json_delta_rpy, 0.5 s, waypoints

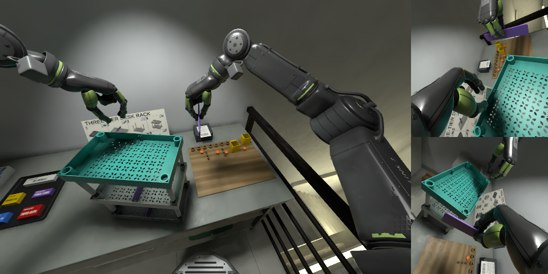R 499 22 423, -1 0 -100, 0 100 0, 0, tips 15 40 124, 24 54 125, 7 55 125, -10 43 56, -22 42 51. L 453 275 454, 0 0 -100, -77 64 0, 23, tips 15 -28 124, 24 -66 125, 6 -66 125, -10 -40 66, -22 -39 59. Base. Head 0 43. Camera 107 0 690, 73 0 -68, 0 -100 0

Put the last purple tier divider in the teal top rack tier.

{"right": {"position": {"x": 0.9, "y": 2.1, "z": -0.5}, "rotation": {"roll": 0.0, "pitch": 0.1, "yaw": 0.0}, "thumb": {"thumb_x": 1.0, "thumb_y": 10.0, "thumb_z": -3.4}, "index": {"index_x": -1.2, "index_y": -4.6, "index_z": -1.7}, "middle": {"middle_x": -0.7, "middle_y": -5.6, "middle_z": -2.7}, "ring": {"ring_x": -0.1, "ring_y": 0.2, "ring_z": -0.1}, "little": {"little_x": 0.7, "little_y": -0.8, "little_z": 0.6}}, "left": {"position": {"x": 0.9, "y": 2.0, "z": -0.9}, "rotation": {"roll": -0.1, "pitch": 0.0, "yaw": 0.0}, "grip": 0.25, "thumb": {"thumb_x": 0.0, "thumb_y": 0.2, "thumb_z": 0.0}, "index": {"index_x": 0.5, "index_y": -0.3, "index_z": 0.2}, "middle": {"middle_x": -0.1, "middle_y": -0.4, "middle_z": 0.0}, "ring": {"ring_x": 0.0, "ring_y": 0.0, "ring_z": 0.1}, "little": {"little_x": -0.1, "little_y": -0.5, "little_z": -0.7}}, "base": {"forward": -58.9, "left": 129.8, "turn_left": -1.9}, "head": {"pan": 0.1, "tilt": 0.0}}
